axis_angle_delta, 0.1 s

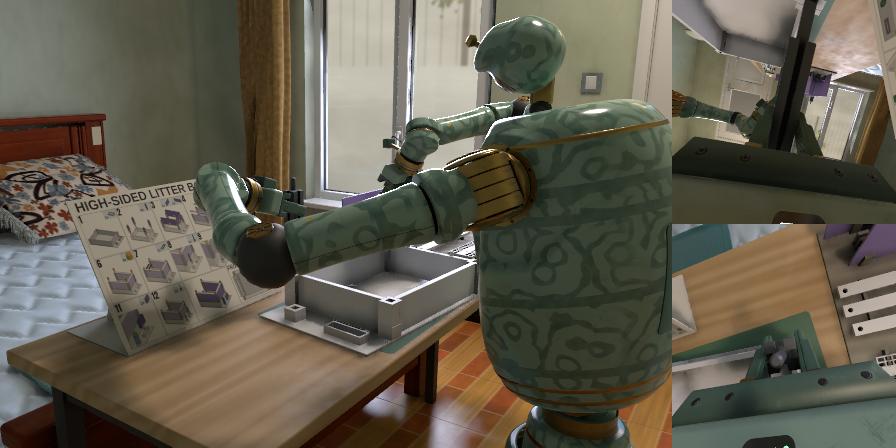R 568 -196 951, 50 -1 -86, -2 -100 0, 30. L 566 138 1000, -1 -94 -34, 100 -1 0, 29. Base. Camera -289 1038 1265, 62 -75 -23, -77 -64 0

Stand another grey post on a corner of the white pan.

right position: 0.0 -0.1 -0.1; gripper: 5.6
left position: 0.0 0.0 0.0; gripper: 0.0
base: 0.0 0.0 0.0
